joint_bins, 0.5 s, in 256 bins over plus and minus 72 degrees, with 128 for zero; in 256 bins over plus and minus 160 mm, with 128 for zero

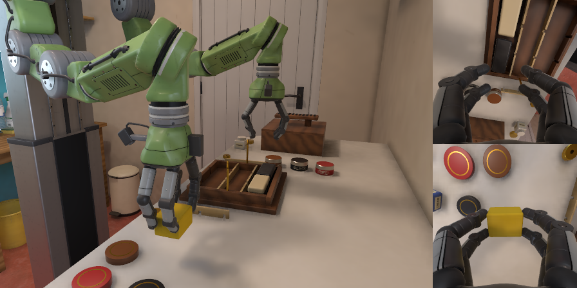R joints 19 1 62 41 132 131 20, 530 -348 95, 0 1 -100, -6 100 1, 52, tips 19 -33 146, 18 34 146, -18 34 146, -18 -33 146. L joints -15 19 49 42 55 -141 83, 587 61 147, -1 0 -100, -97 -23 1, 48, tips 18 32 147, 18 -32 147, -18 -32 147, -18 32 147. Torso joints 836. Base. Camera 763 -740 333, -36 90 -26, 93 37 0

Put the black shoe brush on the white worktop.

129 131 113 130 138 112 136 74 128 128 128 128 128 128 128 128 128 128 128 128 127 135 106 132 113 150 100 97 128 128 128 128 128 128 128 128 128 128 128 128 128 128 128 128
